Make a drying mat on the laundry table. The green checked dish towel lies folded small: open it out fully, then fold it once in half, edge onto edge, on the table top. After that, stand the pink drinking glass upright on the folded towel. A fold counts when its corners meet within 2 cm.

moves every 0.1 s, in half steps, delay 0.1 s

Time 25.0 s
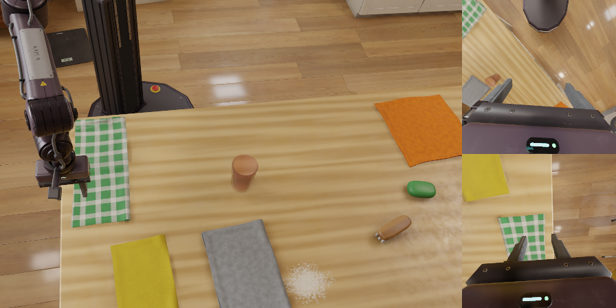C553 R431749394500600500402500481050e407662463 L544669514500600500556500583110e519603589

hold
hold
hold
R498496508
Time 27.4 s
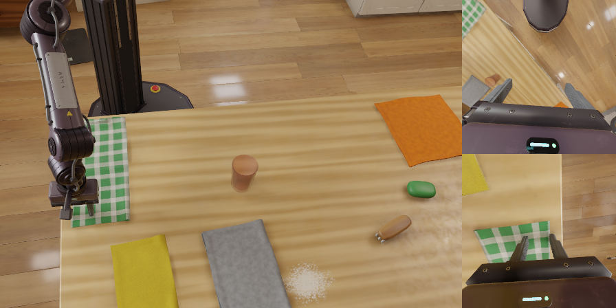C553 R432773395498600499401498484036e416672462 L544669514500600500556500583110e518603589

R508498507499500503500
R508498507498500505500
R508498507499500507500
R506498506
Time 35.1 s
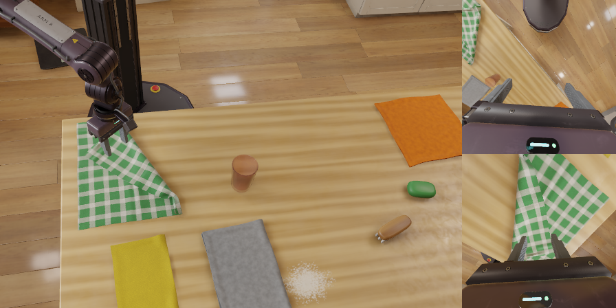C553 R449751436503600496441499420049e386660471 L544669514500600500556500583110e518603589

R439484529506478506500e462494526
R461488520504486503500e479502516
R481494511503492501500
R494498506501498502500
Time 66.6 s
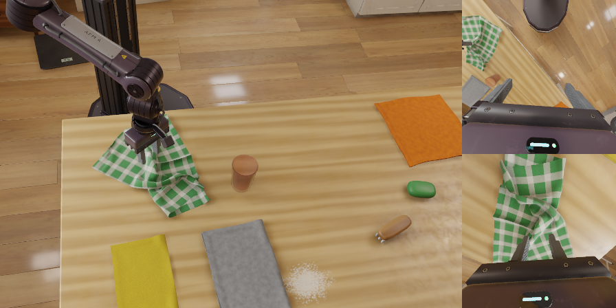C553 R470757433500600500434500425040e408660462 L544669514500600500556500583110e518603589

R400480521501474502503
R403480519501474502500
R421484518500478500500
R444490515500486500500
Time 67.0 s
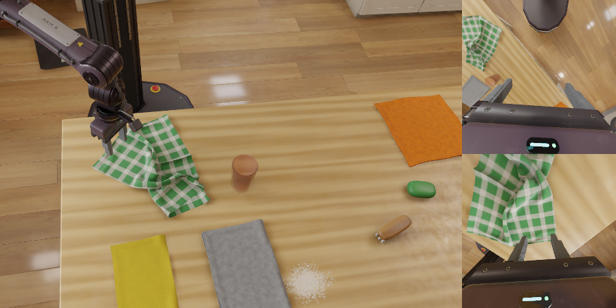C553 R448753438500600500451500413048e386661471 L544669514500600500556500583110e518603589

R468494508501492502500
R487496505
R497498504500500500503
hold
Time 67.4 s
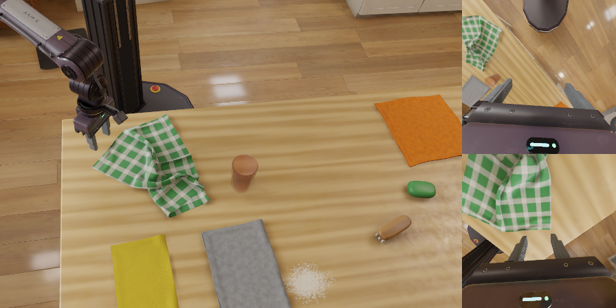C553 R440751439500600500458500409048e380661476 L544669514500600500556500583110e518603589

R499498503
hold
hold
hold
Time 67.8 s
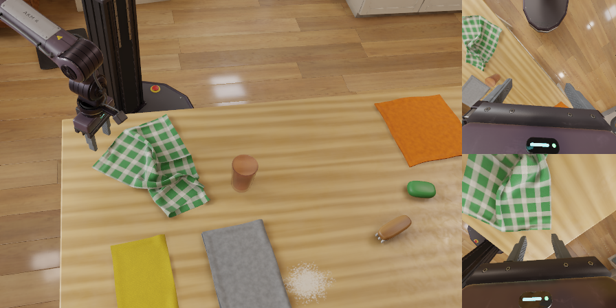C553 R440751439500600500457500410051e380662476 L544669514500600500556500583110e518603589

hold
hold
R503510496
R507524492
R512544484
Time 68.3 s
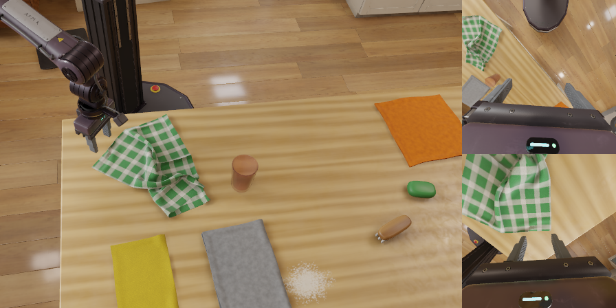C553 R440753438500600500457500410051e380661476 L544669514500600500556500583110e518603589

R514560476500502500500
R512564477
R512556484
R507542492
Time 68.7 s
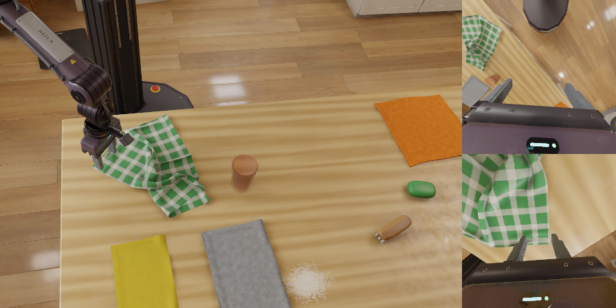C553 R443767433500600501457501410051e388661470 L544670514500600500556500583110e518603589

R502532499
R499520503
R499512503497500499489
R499504503
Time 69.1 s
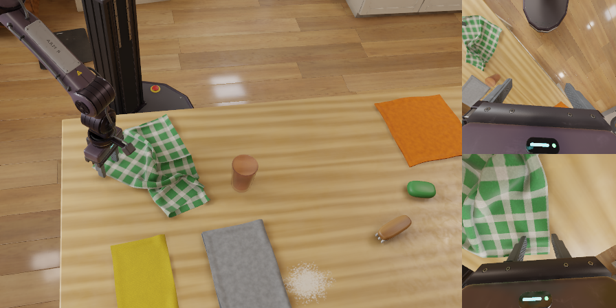C553 R444773433500600500456500410051e393662468 L544669514500600500556500583110e518603589

R501500506500500500479
R502500508
R502498508500500500490
R501498511
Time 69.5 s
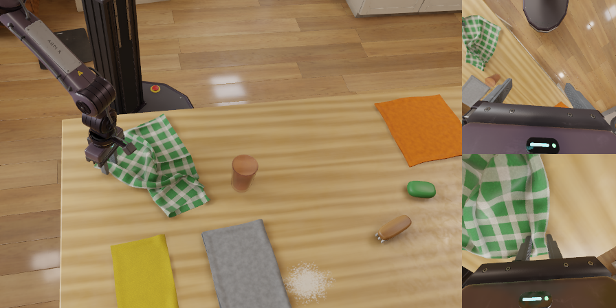C553 R445774433500600500456500410024e393663468 L544669514500600500556500583110e518603589

R502498512500500500490
R504498511500500500490
R504498511498500501493
R504498511496500502494
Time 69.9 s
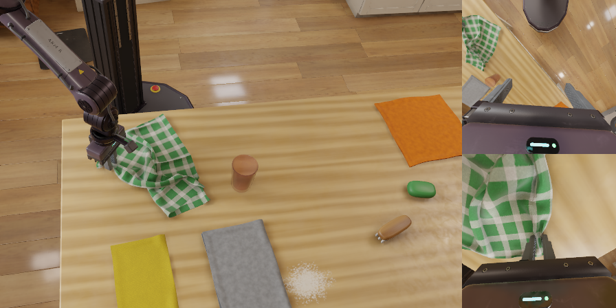C553 R445774435500600500456500410009e393662468 L544669514500600500556500583110e518603589

R504498511493500504495
R504498511488500507500
R504498511485500506500
R502498508483500507500
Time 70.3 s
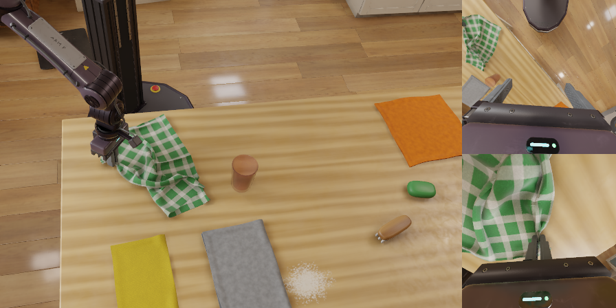C553 R446774437496600493457492410004e393663468 L544669514500600500556500583110e518603589

R501494506484500509500
R503480510491500505500
R506464515
R507454517
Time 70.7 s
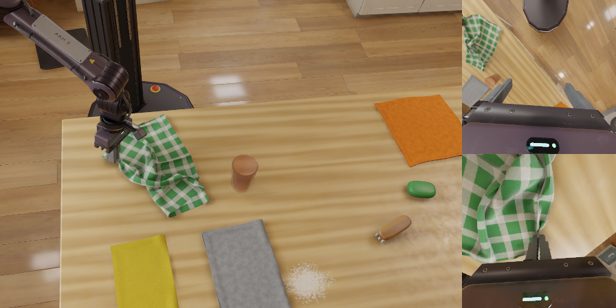C553 R447771439492599485457483411003e393662468 L544670514500600500556500583110e518603589

R505458518
R504474511498500501500
hold
hold
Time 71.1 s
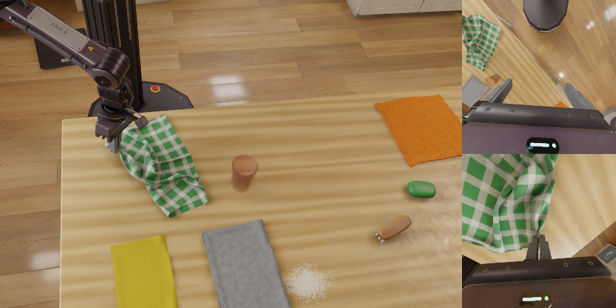C553 R448764441492598484457482412003e390662469 L544669514500600500556500583110e518603589

hold
hold
hold
R502484508500502500500
R509468513498506501500
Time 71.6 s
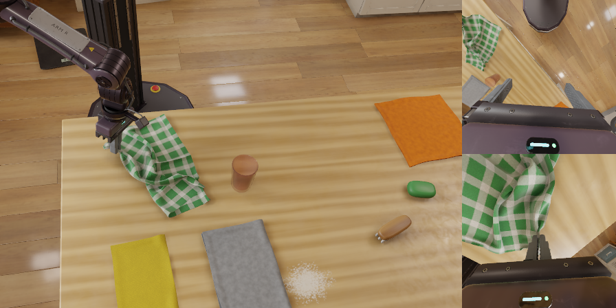C553 R448764441492598484457482411003e390662469 L544669514500600500556500583110e518603589

R521450525495514503500
R528442535493518504500
R527454533493518504500
R523472529496516505500
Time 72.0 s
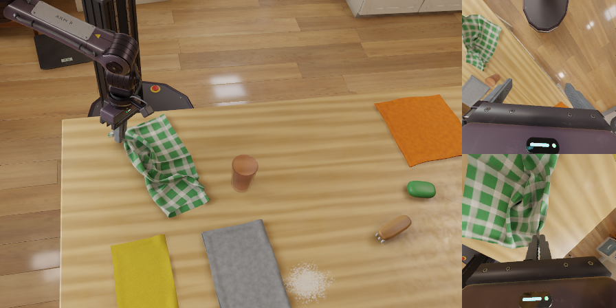C553 R452755446490598482449479416003e392661468 L544669514500600500556500583110e518603589

R523482529496514505500e542488481 Le497504490
R523484529495512503500e547474481 Le497504490
R526486531494516506500e562464480
R538494548493526508500e600460474
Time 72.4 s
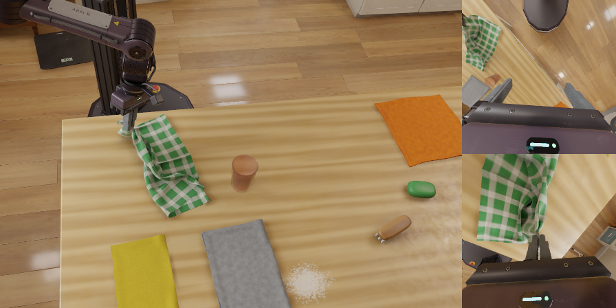C553 R458750452485597480441475423003e400658465 L544670514500600500556500583110e518603589

R547510556491532509500e627464478
R550528557491530509500
R542546552493528508500
R533558543495524507500
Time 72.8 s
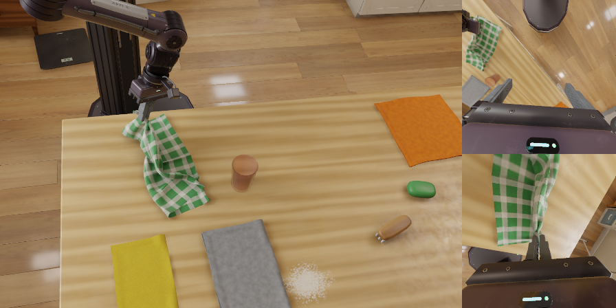C553 R466751461475594478430467437003e425651460 L544670514500600500556500583110e518604589

R526558534496518505500e591522511
R519554526496512502500
R513544520498508501500
R508530514498506501500
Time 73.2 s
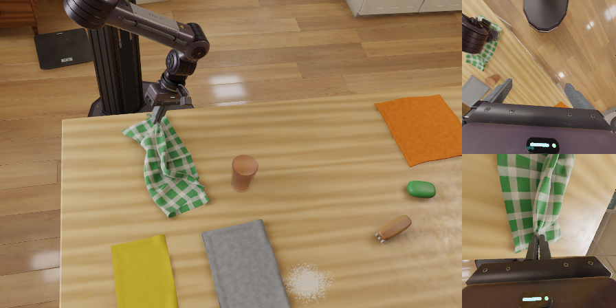C553 R474765470466592479422460451003e444656462 L544669514500600500556500583110e518603589

R504516507
R502506504
hold
hold
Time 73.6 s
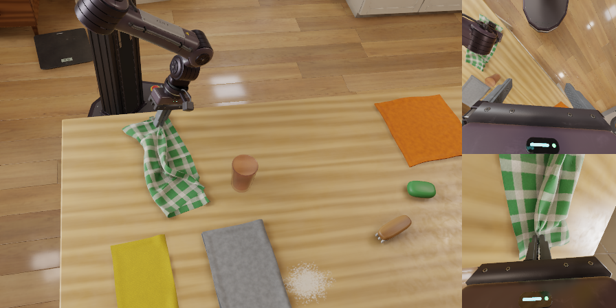C553 R475770471465591480421460453003e448660463 L544669514500600500556500583110e518603589

hold
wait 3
R500498500
hold
R499498503
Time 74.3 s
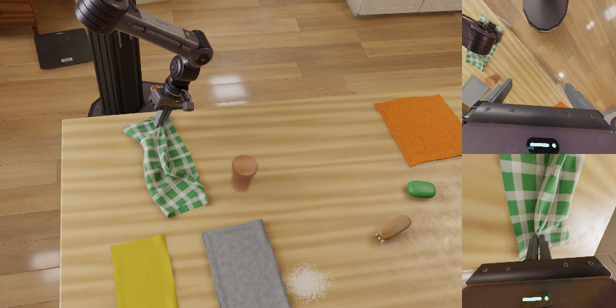C553 R475770471465592480421460453003e448659463 L544669514500600500556500583110e518603589

hold
R498498505
R498498508
R498498508500500500510
R498498505500500500506
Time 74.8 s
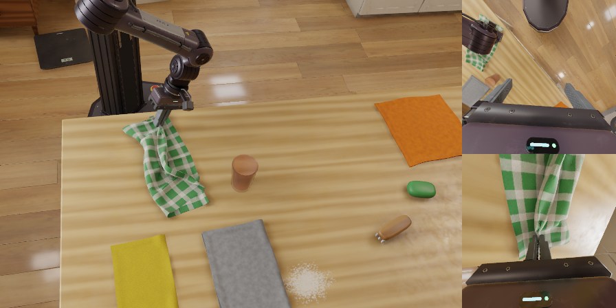C553 R475770472465592480421460453003e448660463 L544669514500600500556500583110e518603589

hold
hold
R499500503499500498510
R500500504501500497500
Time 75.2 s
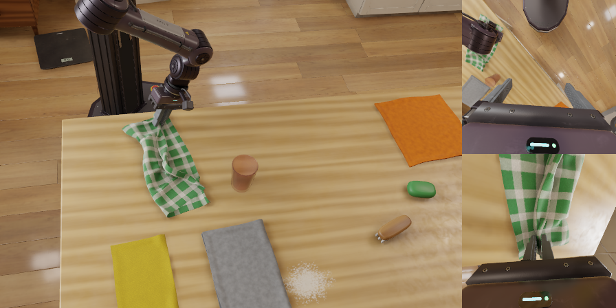C553 R475770472465592480421460453009e448660463 L544669514500600500556500583110e518603589

R502498504505500493517
R505498504507500484500
R508502507510500481500
R511506512514500476500
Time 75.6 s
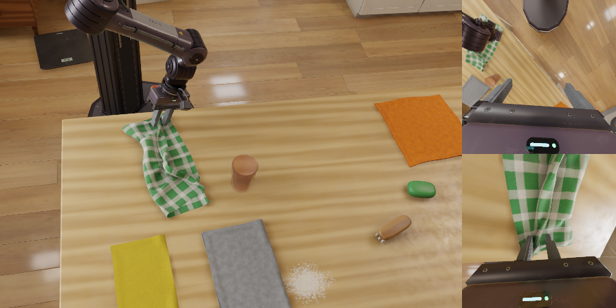C553 R476770473473595484418469452026e443659462 L544669514500600500556500583110e518603589

R517506514515500473500e435508490
R522506515514500476500e443516495
R529504519512500480500
R534498520508500486500
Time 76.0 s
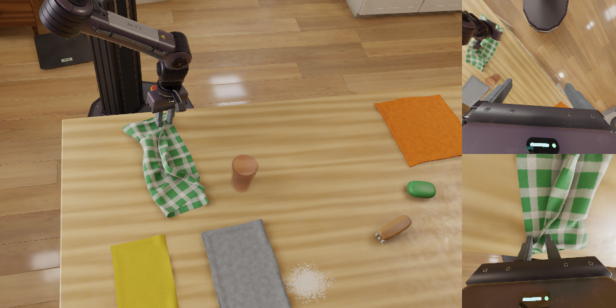C553 R480772475491599495414489449026e430661460 L544669514500600500556500583110e518603589

R533484518504500491500
R526464511503502494500
R517448489503504494500
R502440462503508494500
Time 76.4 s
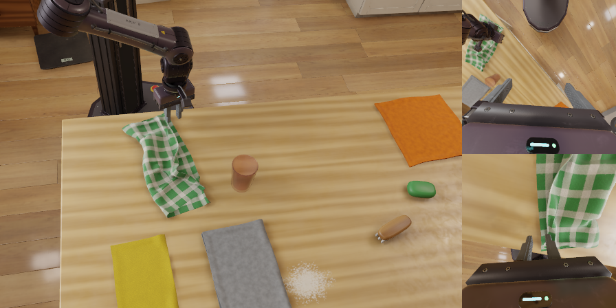C553 R487767477498600498414497450026e428660460 L545670514500600500556500583110e518603589

R489442440503510496509
R480454427500508500500
R473468421500508500523
R468480422500506500500
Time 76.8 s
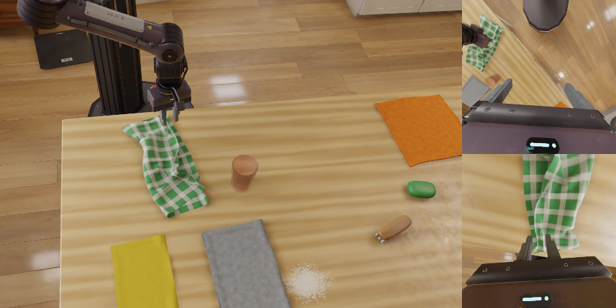C553 R484756463500600500410500455026e418657461 L544669514500600500556500583110e518603589

R469488431498504501524
R476494452498504501500
R485496472
R492496490
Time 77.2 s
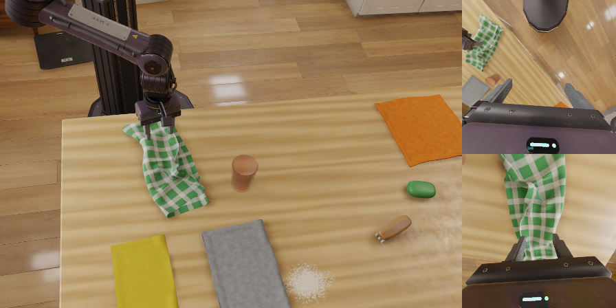C553 R478754449500600500409500459055e411657462 L544669514500600500556500583110e519603589

R498498501500500500500
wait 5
R497498504
hold
hold
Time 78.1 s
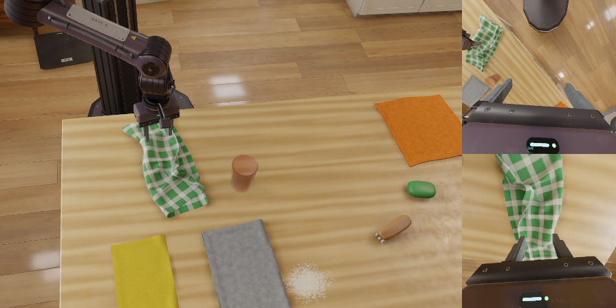C553 R478754449500600500409500459055e411657462 L544669514500600500556500583110e519603589

hold
R504498498500506500500
R509498491499512498500e520492498
R514498483499520498500
R519496476499526498500
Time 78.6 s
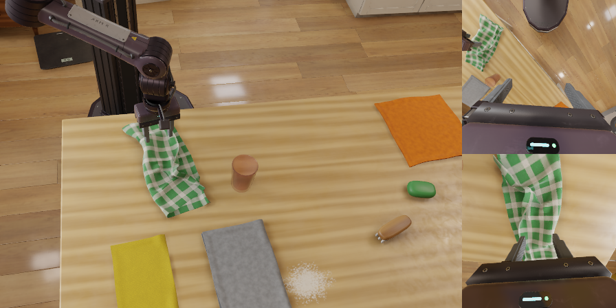C553 R478754447500600500407500463055e412656461 L544669514500600500556500583110e519603589

R521498472499532498500
R523498471499534498497
R523496471499534498500
R522496470498534496500
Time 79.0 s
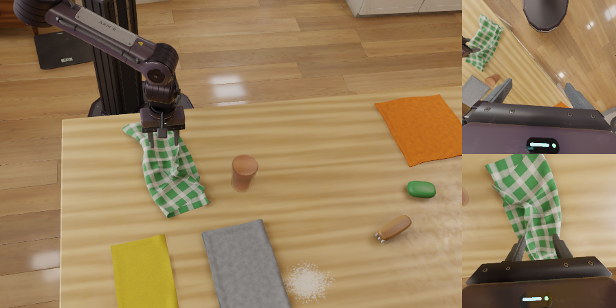C553 R483754441501600499401501485055e417656461 L544669514500600500556500583110e518603589

R522498470498534496500
R522498470499532498500
R522496470497532499500
R523496471497534499500
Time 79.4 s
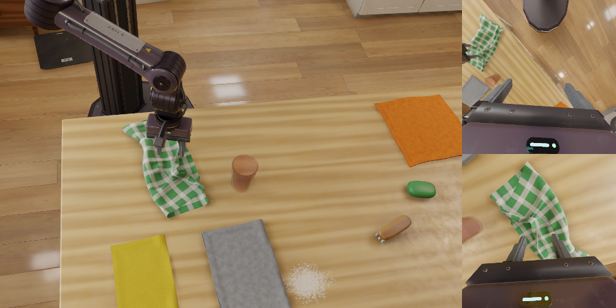C553 R488754434503600498401503511052e422657460 L544669514500600500556500583110e518603589

R522498470499534498500
R522498470498534496500
R522496470498534496500
R520496471499534498500
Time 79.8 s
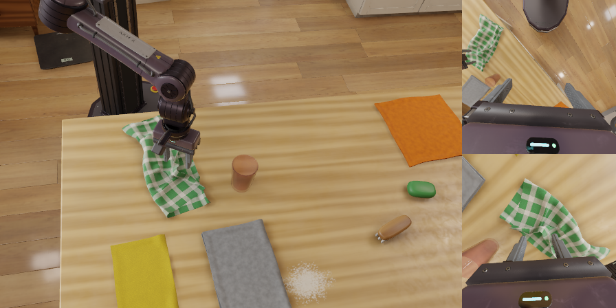C553 R494754426503600497407504537052e429658460 L544669514500600500556500583110e518603589

R521498472499534498500
R523498471499532498497
R520498471499532498497
R518496474496530497497
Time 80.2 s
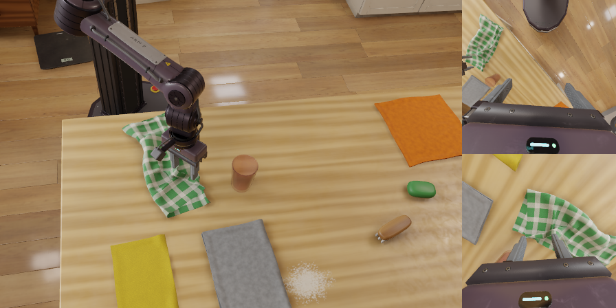C553 R499754419504600496420505560052e438660461 L544669514500600500556500583110e518603589

R514496481497522499500
R508498489499514498497
R504498498
R499496503
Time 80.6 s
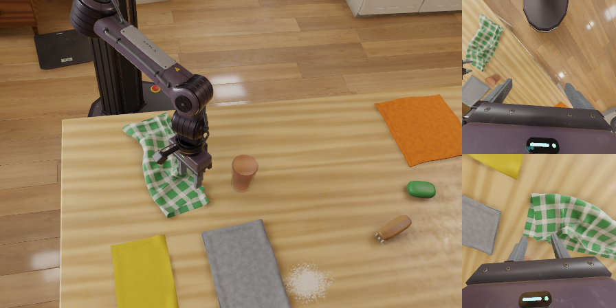C553 R502754414504600494432507573049e444661462 L544669514500600500556500583110e518603589

hold
hold
hold
R500510504501502502500
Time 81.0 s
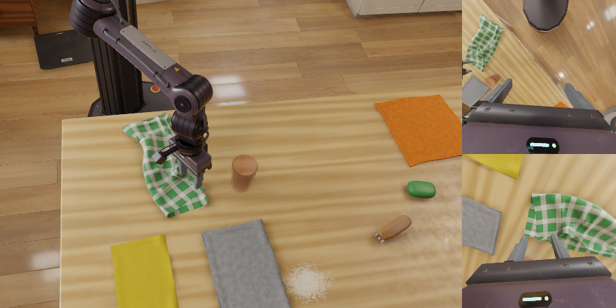C553 R502754414504600494432507573049e444661462 L544669514500600500556500583110e518603589

R501524506
R501542511504502503500
R502554512505504504500
R501554511504504503500
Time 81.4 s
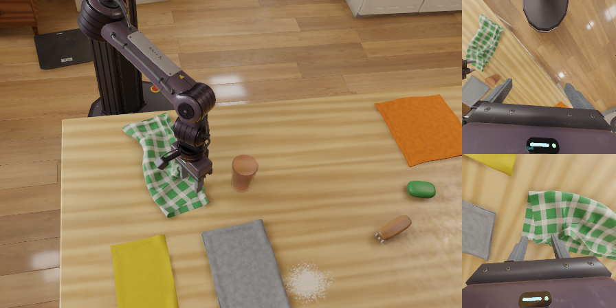C553 R503761415502600496433504574049e448665463 L544669514500600500556500583110e518603589

R500546509503504501500
R498534508
R497524506
R497516504
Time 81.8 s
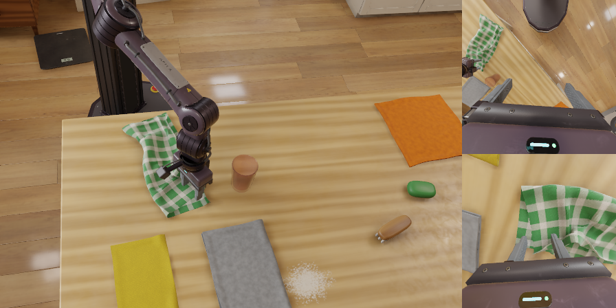C553 R503771415501600498435502576049e454672467 L544669514500600500556500583110e518603589

R498510505
R498502505
R496498505500500500490
hold
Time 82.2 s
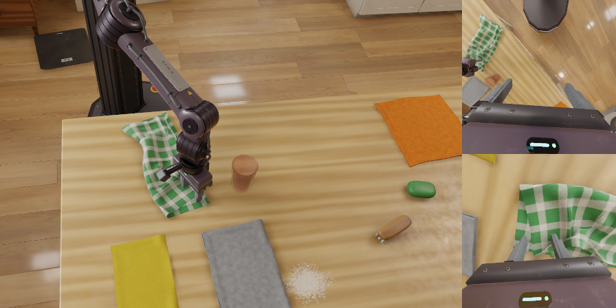C553 R503773415501600498435502576049e456674468 L544669514500600500556500583110e518603589

R495498507500500500490
R494498510
R492498511497500499490
R491498512496500497490
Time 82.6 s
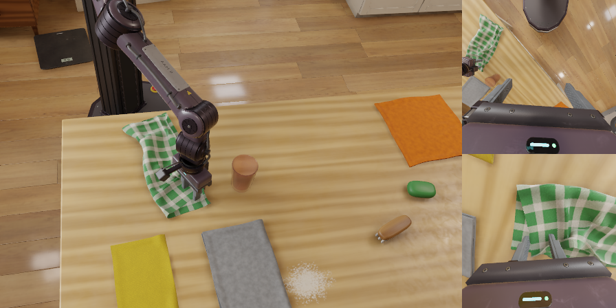C553 R503773416501600498435502576039e456674468 L544669514500600500556500583110e518603589

R489498513498500496490e477490488
R489500513496500497490
R492498511494500497491
hold
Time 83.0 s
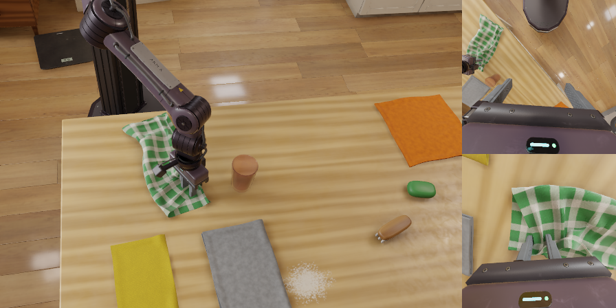C553 R501773418503600496435505576021e448671464 L544669514500600500556500583110e518603589

R498500505499500498500
hold
hold
R498500505499498498490
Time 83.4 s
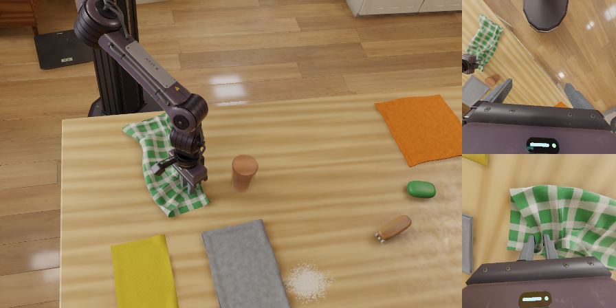C553 R501773418504600495435507576020e445670463 L544669514500600500556500583110e518603589

R497500506497498495490
R494498506494500494495
R492500507493500495495
R493500508492500493495
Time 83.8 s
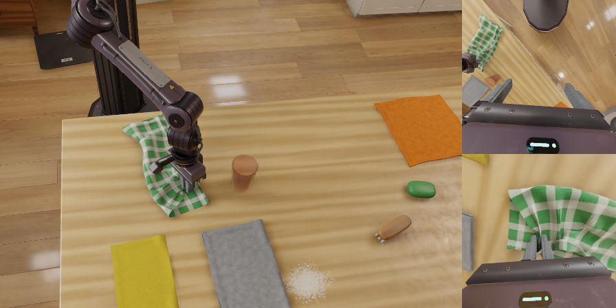C553 R501773419507599492435511575009e441670462 L544669514500600500556500583110e518603589

R494500510491500491500
R495500507
R496498505
R497494504
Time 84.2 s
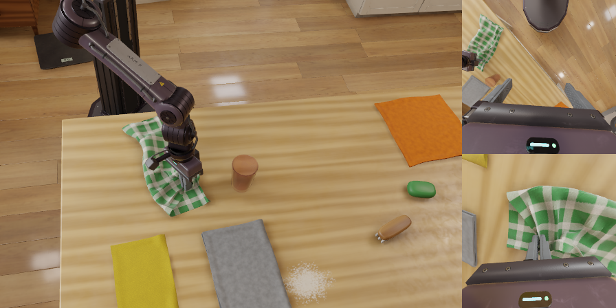C553 R500773420512598487435517574003e434669461 L544669514500600500556500583110e518603589

R498486501
R503476496500506500500
R505472493500510500500
R510478485500518500500
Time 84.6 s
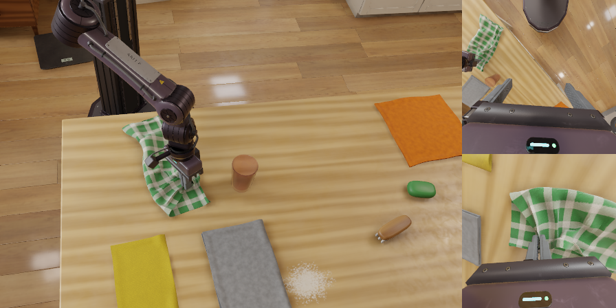C553 R500770419511599487438517576003e433668461 L544669514500600500556500583110e518603589

R513488479500524500500
R515496478498526501500
R513500482498526501500
R508508489499520498500
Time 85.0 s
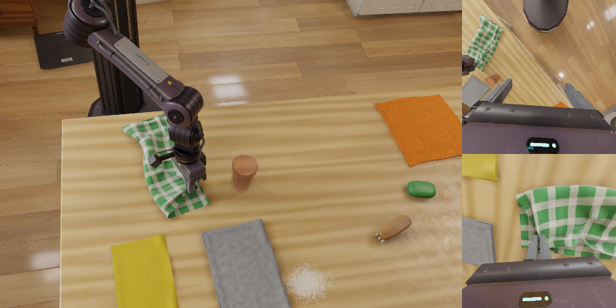C553 R503768414508599485452517586003e439669462 L544669514500600500556500583110e518603589

R503514494499510498500
R501512497500504500500
R499508503
R497504504
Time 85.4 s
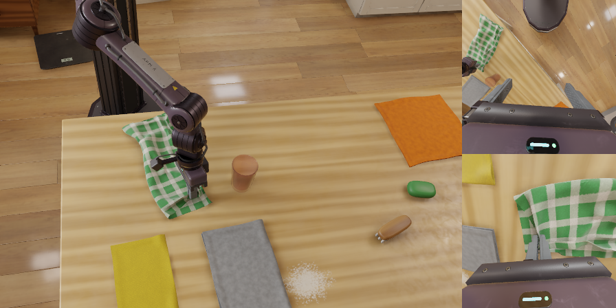C553 R504771412508599485459517589003e444671463 L544669514500600500556500583110e518603589

hold
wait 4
R499494503
hold
hold
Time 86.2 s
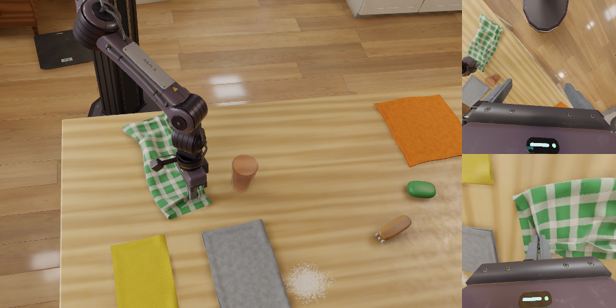C553 R504772412507599485458517589003e444671463 L544669514500600500556500583110e518603589

R498498505
hold
R501498502
R507496496
